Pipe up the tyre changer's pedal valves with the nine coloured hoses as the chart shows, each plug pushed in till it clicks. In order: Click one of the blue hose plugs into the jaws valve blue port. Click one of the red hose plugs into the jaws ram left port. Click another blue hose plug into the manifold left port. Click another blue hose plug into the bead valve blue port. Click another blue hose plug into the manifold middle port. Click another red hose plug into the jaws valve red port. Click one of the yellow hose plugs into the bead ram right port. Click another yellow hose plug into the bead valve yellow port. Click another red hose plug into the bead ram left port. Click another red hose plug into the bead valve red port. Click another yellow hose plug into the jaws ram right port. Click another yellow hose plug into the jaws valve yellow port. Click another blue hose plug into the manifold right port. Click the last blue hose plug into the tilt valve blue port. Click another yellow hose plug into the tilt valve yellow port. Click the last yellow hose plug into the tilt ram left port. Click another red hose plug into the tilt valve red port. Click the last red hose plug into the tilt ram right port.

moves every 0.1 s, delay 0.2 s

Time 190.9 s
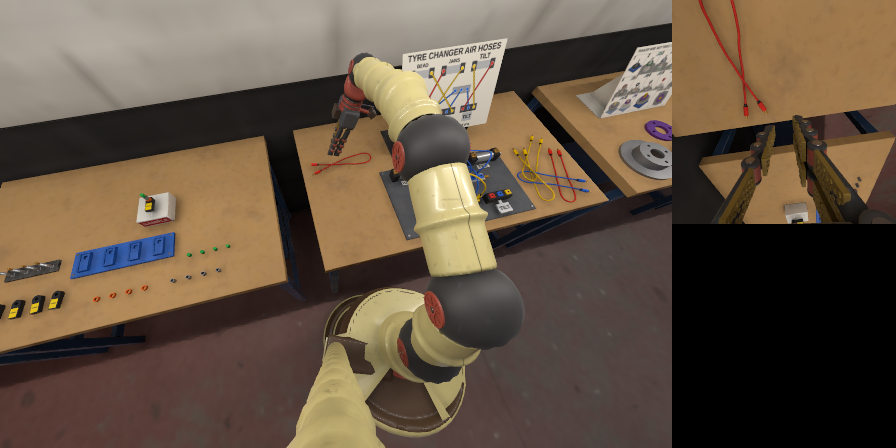C565 R501663404471595490521496402025e541568311

R483540514504485496500
R492535507502492498500
R497528503501496499500
R499516500500499500500
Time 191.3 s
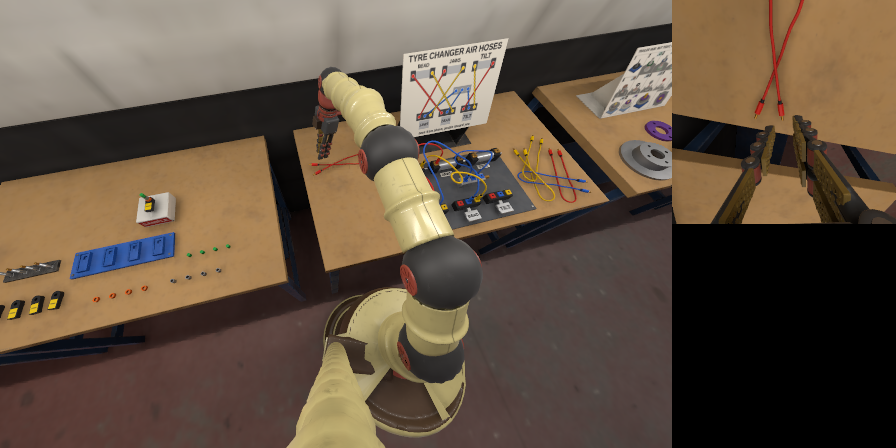C565 R489681414484598491550500414025e531583322

hold
hold
hold
hold
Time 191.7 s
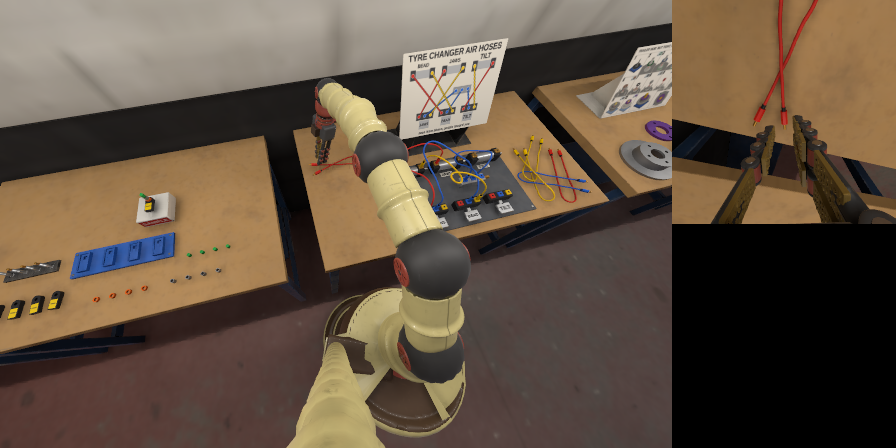C565 R488689415485598490554500416025e529589325

hold
hold
R503498498
hold
hold
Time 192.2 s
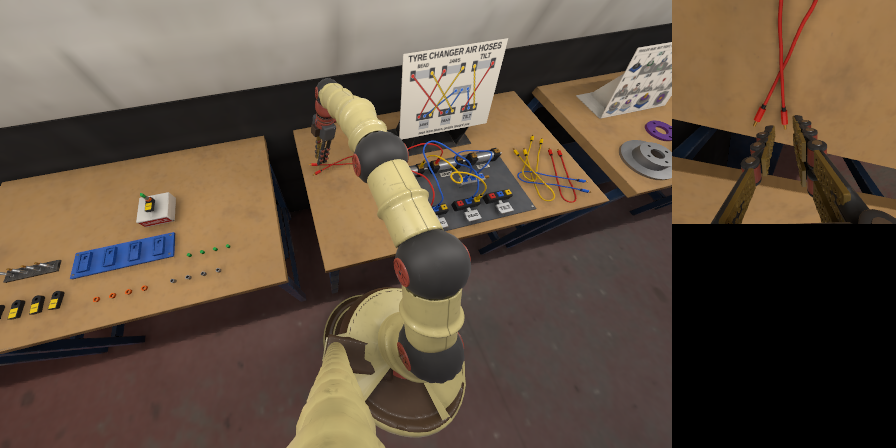C565 R488689415485598490554500416025e529589325

hold
R500510498501499500500
R499524498
R499533498500498499500
R499531500
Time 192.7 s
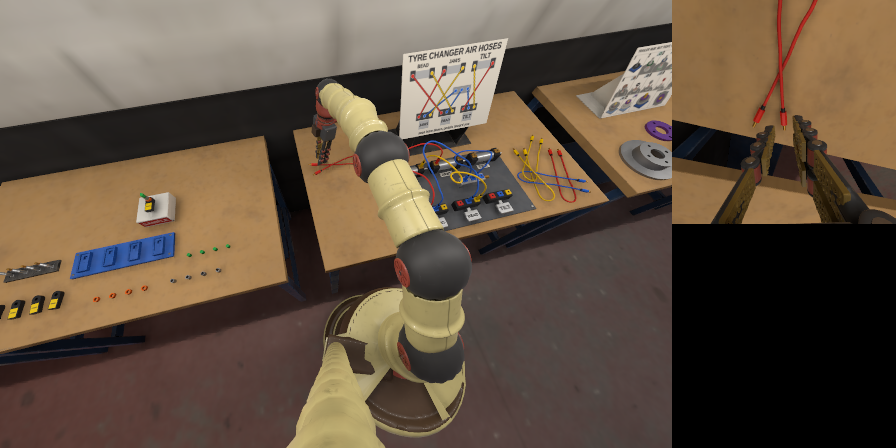C565 R488689415485598490554500416025e529589325

R499525499
R500519498
R501513497
R501510498
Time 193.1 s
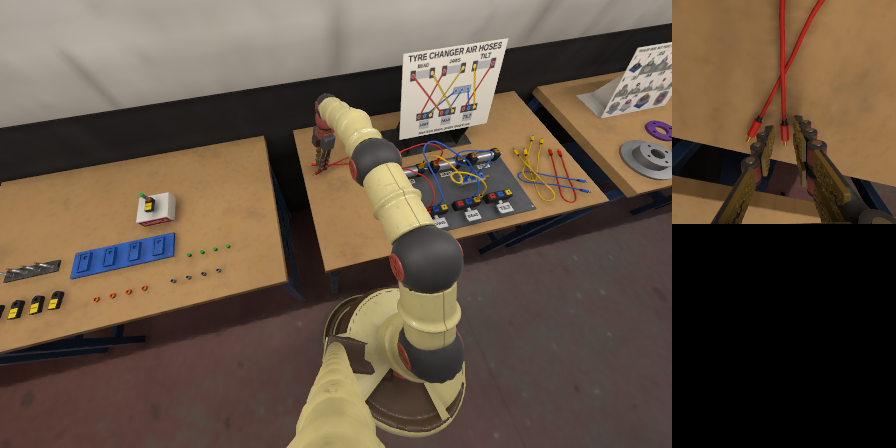C566 R488703415486598490555499417025e527596327

Re499521500
hold
R501499498
Re500512501
